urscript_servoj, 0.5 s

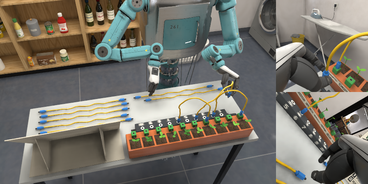R joints 31 44 -69 136 -12 -108 71, 368 -227 77, 12 -31 -94, 97 -17 18, 13, tips 15 27 124, 15 66 125, 6 44 74. L joints 30 17 -50 115 -28 -99 129, 523 136 147, 72 -24 -65, -33 -95 -1, 3, tips 17 -32 124, 18 -56 125, 7 -45 62. Torso joints 332. Base. Camera 1208 -446 987, -68 12 -72, 19 98 -1
servoj([0.5420, 0.7759, -1.2046, 2.3768, -0.2032, -1.8798, 1.2479]) # right
rq_move(221) # right
set_thumb([0.015, 0.027, 0.124]) # right
set_index([0.015, 0.066, 0.125]) # right
set_middle([0.006, 0.044, 0.074]) # right
servoj([0.5264, 0.3021, -0.8785, 2.0007, -0.4888, -1.7311, 2.2571]) # left
rq_move(246) # left
set_thumb([0.017, -0.032, 0.124]) # left
set_index([0.018, -0.056, 0.125]) # left
set_middle([0.007, -0.045, 0.062]) # left
set_torso([0.332])
set_base([0.000, 0.000, 0.0000])

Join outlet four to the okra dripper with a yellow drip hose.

servoj([0.5422, 0.7759, -1.2040, 2.3771, -0.2019, -1.8796, 1.2478]) # right
rq_move(220) # right
servoj([0.6288, 0.1890, -0.8354, 1.8271, -0.4531, -1.7365, 2.2202]) # left
rq_move(255) # left
set_thumb([0.020, -0.049, 0.118]) # left
set_index([0.019, -0.040, 0.118]) # left
set_middle([0.007, -0.044, 0.063]) # left
